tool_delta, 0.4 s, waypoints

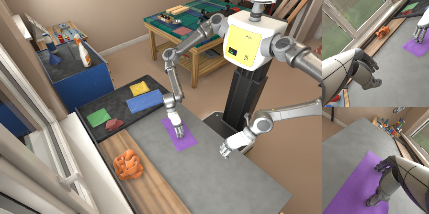R 46 1046 789, 0 100 -2, 36 -2 -93, 96, tips 10 -5 133, 25 107 136, 6 108 135, -12 107 132. L 287 860 499, 0 100 0, 96 0 29, 30, tips 15 -28 135, 24 -74 136, 6 -74 135, -11 -74 132. Base. Camera 1061, -5 72 70, 100 7 0

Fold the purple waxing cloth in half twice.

R501485504501499549499t500500501i500499500m500497500r500499500 L500500500t500500500r500501500 B500500500
